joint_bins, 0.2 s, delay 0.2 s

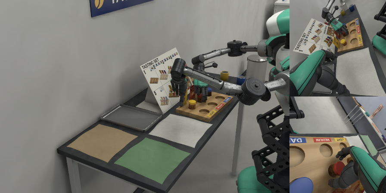R joints 86 39 -82 90 110 -67 -62, 497 -46 872, 5 2 -100, -26 97 1, 68, tips 15 5 124, 24 88 126, 7 89 126, -10 40 66, -21 39 60. L joints 91 39 -48 48 98 -107 -76, 595 307 1022, 0 0 -100, 0 100 0, 96, tips 15 12 123, 21 -106 124, 4 -106 125, -13 -107 122, -28 -104 102. Torso joints 210. Base. Camera 523 1688 1676, 16 -89 -42, -99 -17 -3

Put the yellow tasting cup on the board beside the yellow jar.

133 129 133 130 131 121 133 207 128 128 128 128 128 128 128 128 128 128 128 128 128 128 128 128 128 128 128 128 128 128 255 128 128 128 128 128 128 128 128 128 128 128 128 128 128 128 128 128 128 128
